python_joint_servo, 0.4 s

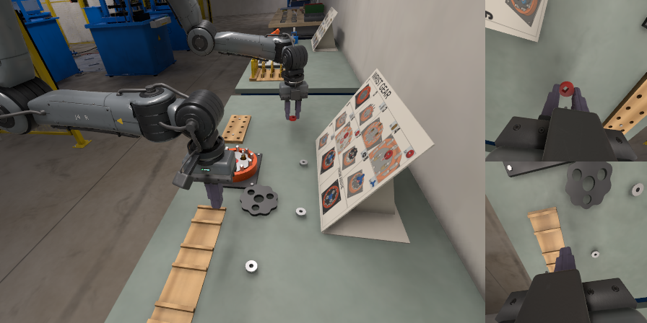R joints -21 0 0 113 2 -92 -91, 308 -246 118, 0 0 -100, 100 0 0, 0. L joints 12 9 1 73 -61 -80 -22, 464 261 78, 1 0 -100, -98 -19 -1, 27. Torso joints 680. Base. Camera 461 -611 506, -19 78 -59, 98 18 -7
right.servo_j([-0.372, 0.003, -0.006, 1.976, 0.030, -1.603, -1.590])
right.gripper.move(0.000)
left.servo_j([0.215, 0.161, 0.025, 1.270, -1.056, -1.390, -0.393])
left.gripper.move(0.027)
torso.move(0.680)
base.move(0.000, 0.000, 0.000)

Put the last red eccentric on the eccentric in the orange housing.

right.servo_j([-0.372, 0.004, -0.008, 1.975, 0.030, -1.601, -1.589])
left.servo_j([0.054, -0.044, 0.060, 1.539, -1.203, -1.623, -0.681])
left.gripper.move(0.000)
